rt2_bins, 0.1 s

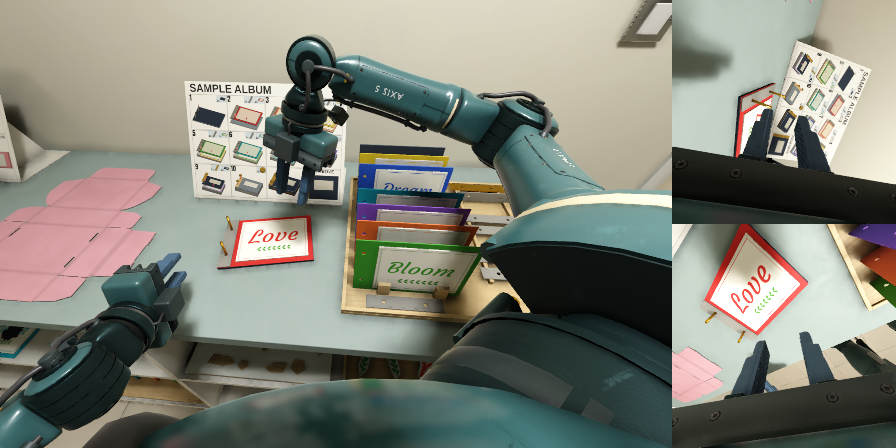R 461 -215 184, 5 24 -97, -91 -40 -15, 36. L 482 11 109, 81 -47 -34, 30 -17 94, 26. Base. Head -36 44. Camera 96 -48 484, 58 -42 -70, -59 -81 0

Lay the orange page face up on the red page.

0 117 118 132 133 129 115 165 128 128 128 128 128 128 194 128 128 128 128 128
